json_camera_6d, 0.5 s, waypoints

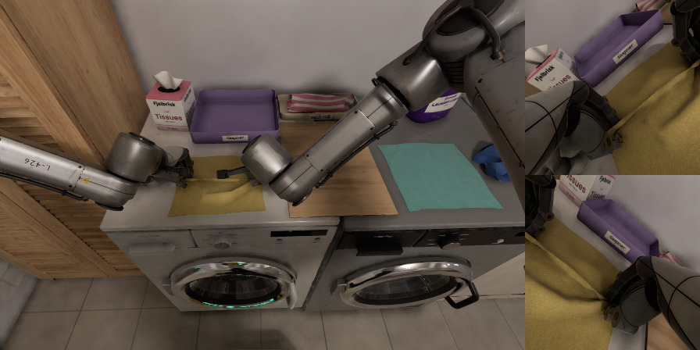R -22 16 703, 0 63 77, -10 -77 63, 7, tips 18 44 130, 24 65 133, 6 68 133, -11 68 131. L -215 16 702, 0 65 76, -10 76 -65, 12, tips 17 -39 132, 24 -67 134, 7 -68 134, -11 -67 131. Base. Head 0 49. Camera 554, 0 -66 -75
{"right": {"position": [-0.022, 0.016, 0.703], "rotation": [-0.995, 0.078, -0.066, -0.102, -0.769, 0.631], "gripper": 0.007, "thumb": [0.018, 0.044, 0.130], "index": [0.024, 0.065, 0.133], "middle": [0.006, 0.068, 0.133], "ring": [-0.011, 0.068, 0.131]}, "left": {"position": [-0.215, 0.016, 0.702], "rotation": [0.995, 0.073, -0.066, -0.098, 0.756, -0.647], "gripper": 0.012, "thumb": [0.017, -0.039, 0.132], "index": [0.024, -0.067, 0.134], "middle": [0.007, -0.068, 0.134], "ring": [-0.011, -0.067, 0.131]}, "base": [0.000, 0.000, 0.000], "head": [0.000, 0.851]}

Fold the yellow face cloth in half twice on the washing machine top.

{"right": {"position": [-0.021, 0.023, 0.703], "rotation": [-0.995, 0.072, -0.067, -0.098, -0.754, 0.649], "gripper": 0.000, "thumb": [0.017, 0.052, 0.128], "index": [0.023, 0.058, 0.132], "middle": [0.006, 0.064, 0.133], "ring": [-0.011, 0.064, 0.131]}, "left": {"position": [-0.217, 0.024, 0.701], "rotation": [0.995, 0.080, -0.066, -0.104, 0.756, -0.647], "gripper": 0.000, "thumb": [0.018, -0.052, 0.128], "index": [0.024, -0.057, 0.132], "middle": [0.007, -0.061, 0.133], "ring": [-0.011, -0.062, 0.131]}, "base": [0.000, 0.001, 0.000], "head": [0.006, 0.858]}
